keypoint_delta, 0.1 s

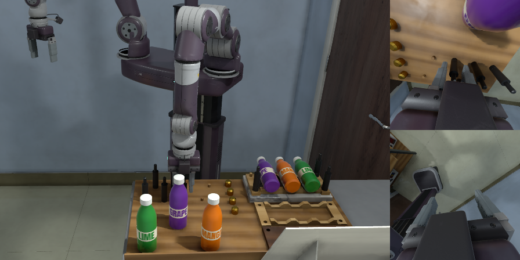R -586 435 1493, 0 100 0, -89 0 46, 94. L -11 691 990, 1 100 1, -100 1 -7, 38. Base. Camera 752, 2 44 90, 100 -4 0

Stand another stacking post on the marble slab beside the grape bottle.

R500500500500500499500500499 L500500501537500502462500497 B500500500
